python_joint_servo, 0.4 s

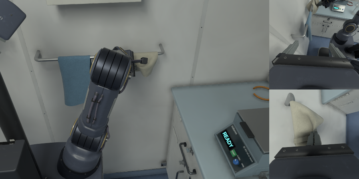R joints 17 -14 3 126 112 -25 -49, 412 -402 460, 66 -38 -65, -70 0 -71, 2. L joints -25 1 -24 86 30 88 -84, 391 142 618, 7 -76 -64, -100 -9 0, 110. Torso joints 526. Camera -556 -293 1096, 78 -9 -62, -11 -99 0
right.servo_j([0.291, -0.240, 0.049, 2.196, 1.950, -0.437, -0.862])
right.gripper.move(0.002)
left.servo_j([-0.444, 0.012, -0.414, 1.504, 0.522, 1.537, -1.458])
left.gripper.move(0.110)
torso.move(0.526)

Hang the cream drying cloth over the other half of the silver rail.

right.servo_j([0.285, -0.237, 0.041, 2.192, 1.974, -0.442, -0.887])
right.gripper.move(0.000)
